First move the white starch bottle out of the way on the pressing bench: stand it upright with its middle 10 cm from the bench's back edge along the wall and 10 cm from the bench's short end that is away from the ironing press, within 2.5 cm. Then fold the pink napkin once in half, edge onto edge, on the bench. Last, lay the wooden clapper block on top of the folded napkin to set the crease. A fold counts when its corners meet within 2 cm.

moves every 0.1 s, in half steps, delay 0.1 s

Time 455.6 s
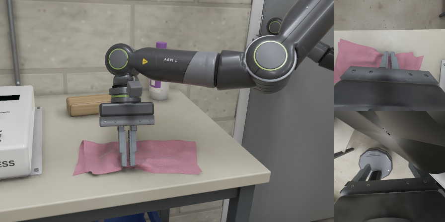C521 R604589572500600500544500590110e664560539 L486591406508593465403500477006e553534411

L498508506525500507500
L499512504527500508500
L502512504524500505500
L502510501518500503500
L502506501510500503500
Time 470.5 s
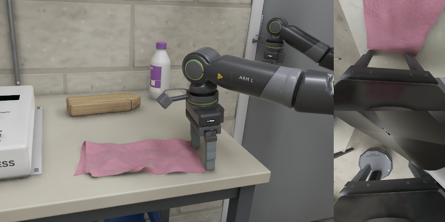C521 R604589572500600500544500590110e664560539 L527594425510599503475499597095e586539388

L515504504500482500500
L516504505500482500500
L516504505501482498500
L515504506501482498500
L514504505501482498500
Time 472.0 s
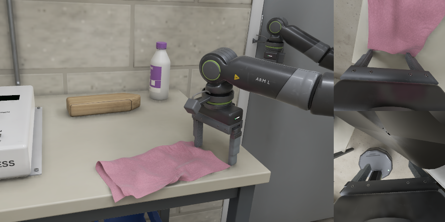C521 R604589572500600500544500590110e664560539 L535594429507599508432499574095e593540387

hold
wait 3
L506500499
L506494499498500499500
L506486502
L504478501
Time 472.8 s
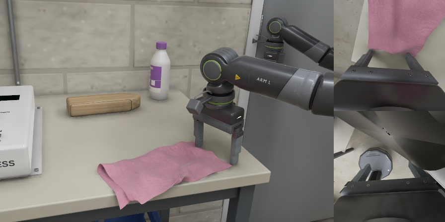C521 R604589572500600500544500590110e664560539 L536594429508599507431500572095e593540387

L498466496496500505500
L487456488492500511460
L459458474490502510460
L435470463492504507460
L420486457496504505500
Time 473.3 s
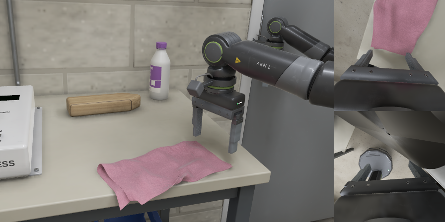C521 R604589572500600500544500590110e664560539 L531585426502600502431500573095e589536382

L413496452498506503500
L413500452499506502500
L414502455500506500460
L414502455500506503460
L415502453500506503469
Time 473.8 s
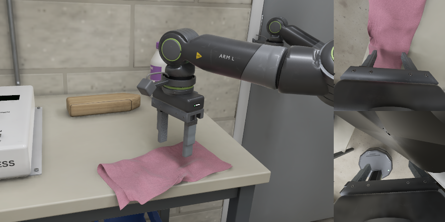C521 R604589572500600500544500590110e664560539 L507584413501600501435500576063e573529382

L418502456499506502500
L425502460
L443500469499504502500
L465500481
L484500491
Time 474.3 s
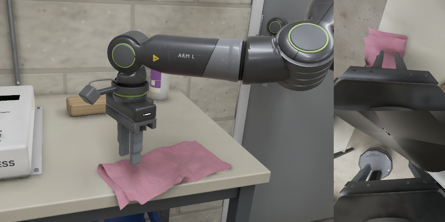C521 R604589572500600500544500590110e665560539 L486585401501600501439500579032e558525390

hold
hold
hold
hold
L516502512500502500497
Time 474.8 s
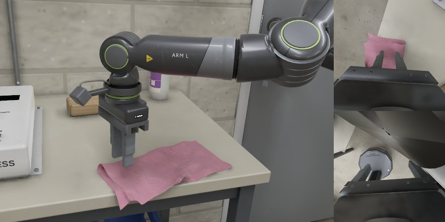C521 R604589572500600500544500590110e665560539 L484585400500600500439500579032e556524391

L535506524
L552512534500504500500
L558516539
L547524533500502500500
L531530521500502500500
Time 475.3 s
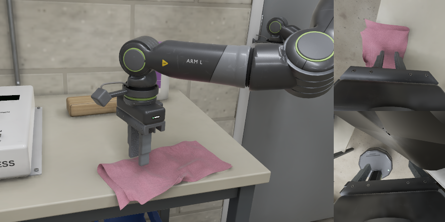C521 R604589572500600500544500590110e665560539 L493588407500600500441500581029e564529389

L514528511
L506524505
L502512504500502500500
L503502510500506500500
L501502518500508500500
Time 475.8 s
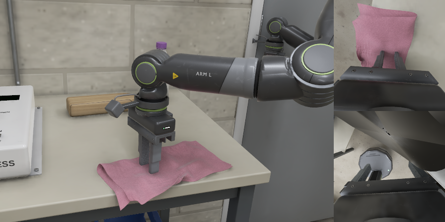C521 R604589572500600500544500590110e664560539 L497595410500600500442500582029e567533391

L499502524500510500500
L498502529500512500500
L497502533500514500500
L499502534500516500500
L499502534500516500500
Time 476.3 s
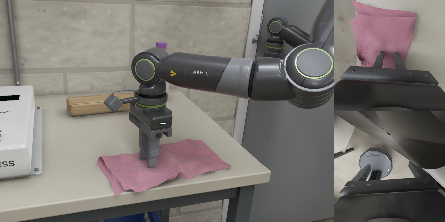C521 R604589572500600500544500590110e664560539 L496595416500600500451500587029e566535395

L499502534500516500500
L499502532500516500500
L498502529500514500500
L499502527500510500500
L500502520500508500500
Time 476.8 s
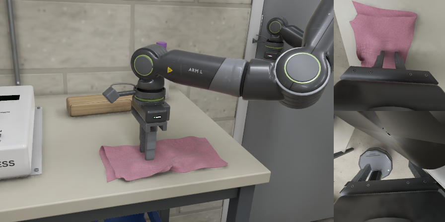C521 R604589572500600500544500590110e664560539 L495595425500600500464500593029e564538401

L502502514500506500500
hold
hold
hold
L502478501
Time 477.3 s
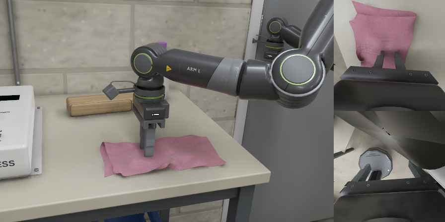C521 R604589572500600500544500590110e664560539 L494595428500600500468500595029e564539404

L500452507500500500540
L485438526499500504540
L470440553497498510540
L456458577494496515540
L450480590492496517540
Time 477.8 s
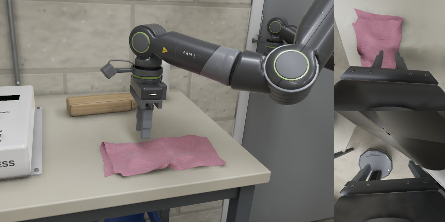C521 R604589572500600500544500590110e664560539 L491583433496600499468500595041e560537406

L444490593492496517540
L444490593494494518535
L445488592494494518500
L447488593493496520500
L447490593493496520500
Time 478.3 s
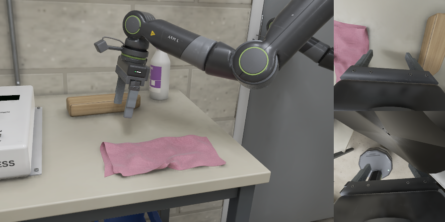C521 R604589572500600500544500590110e664560539 L475580459481598491463501593101e551539432

L447490593494496518500
L447488590494496518500
L451488581494496518500
L464492563495496514500
L477494543497498510500
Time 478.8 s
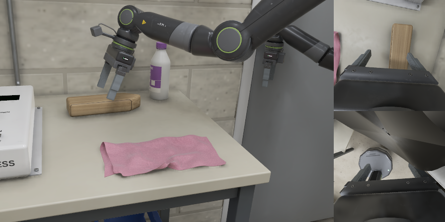C521 R604589573500600500544500590110e665560539 L459578483465592484459501591104e543531458

L491496518
hold
L502498497
L501498498
hold
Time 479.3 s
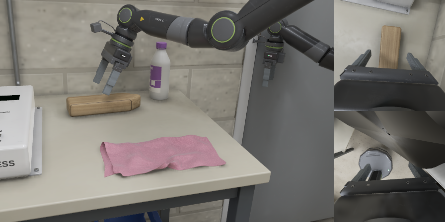C521 R604589572500600500544500590110e665560539 L456577489461591482458500591104e542527464

L503500500
L503516500
L503532500
L504542501500502500500
L504548501
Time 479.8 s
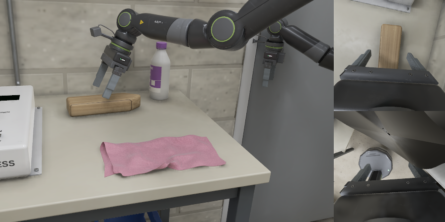C521 R604589572500600500544500590110e665560539 L456581489462591482458500591104e542527464

L504542501500502500500
L504528501
L504512501
hold
L503498500
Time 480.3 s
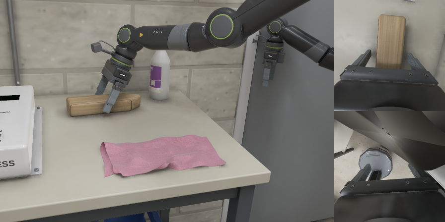C521 R604589572500600500544500590110e665560539 L456591490461591483459500591104e541525466

L504498498500500500460
L503496500500500500460
L504498498500500500460
hold
L504498498500500500460
L503496500500500500460
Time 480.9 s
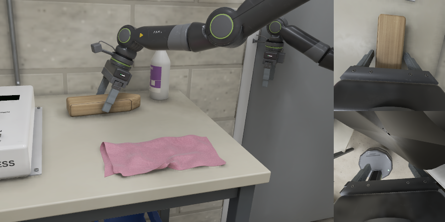C521 R604589572500600500544500590110e665560539 L456591490462591483459500591080e541525466

L503496500500500500460
L503496500500500500490
L503492500500500500490
L503476500500500500490
L503458500
L503452500
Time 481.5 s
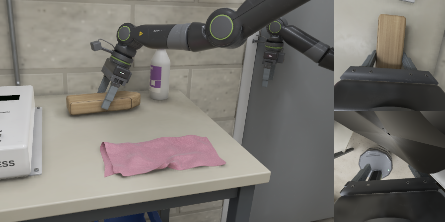C521 R604589572500600500544500590110e665560539 L456589490462591483459500591070e541526466

L504458498
L504474498
hold
hold
L513484482
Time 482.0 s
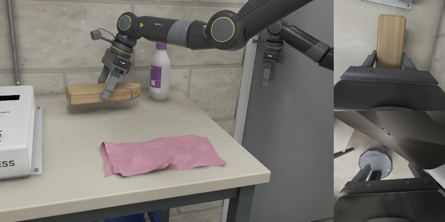C521 R604589572500600500544500590110e665560539 L456582490462591483459500591070e542527465

L527474461
L544474438500502503500
L554478425499502504500
L560486415496502505500
L559492412496504505500
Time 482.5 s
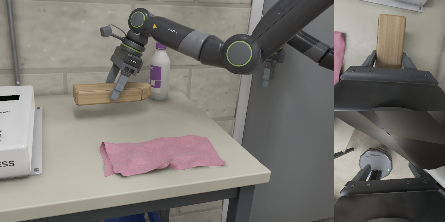C521 R604589572500600500544500590110e665560539 L466577475460590483460500592070e550538452

L559496412498504506500
L560496415498502506500
L561494413498504506500
L561494413496504505500
L561494413496504505500
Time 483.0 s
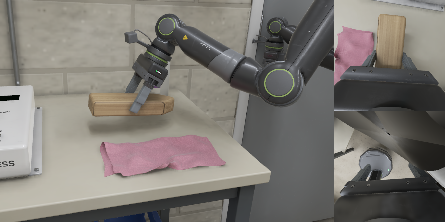C521 R604589572500600500544500590110e665560539 L482576452454587483464499593070e567549428

L560496415498504506500
L561496413497504508500
L560494415497502508500
L556498422498502506500
L549506432498504503500
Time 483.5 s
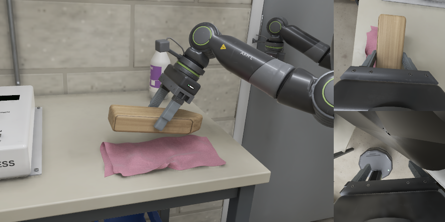C521 R604589572500600500544500590110e664560539 L498576428448584483467500595070e584546399

L533522457
L515532484499500502500
L506534499
L502528501
L502520501501500496500
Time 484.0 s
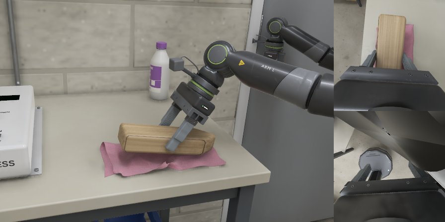C521 R604589572500600500544500590110e664560539 L504584420447583482469500595070e594543390

L501514498503500490500
L500510500504500488500
L500508500503500490500
L500506500503500492500
L502504501503500492500
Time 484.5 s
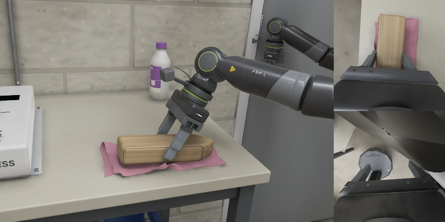C521 R604589572500600500544500590110e664560539 L503589420455588485469500595070e591543391

L502504501503500492500
L502502501502500494500
L503500500
hold
hold
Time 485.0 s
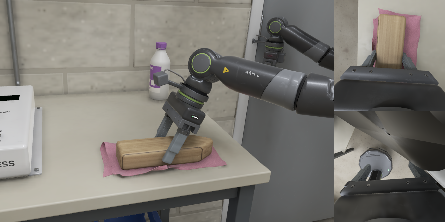C521 R604589572500600500544500590110e664560539 L503591420460591487469500595070e589542391

hold
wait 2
L502498501
L502500501
L504502501
L503504500
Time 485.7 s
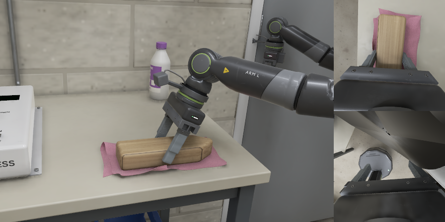C521 R604589572500600500544500590110e664560539 L503591420460591487469500595070e589542391

hold
hold
L504486501
L506468505
L519464525
L539472545
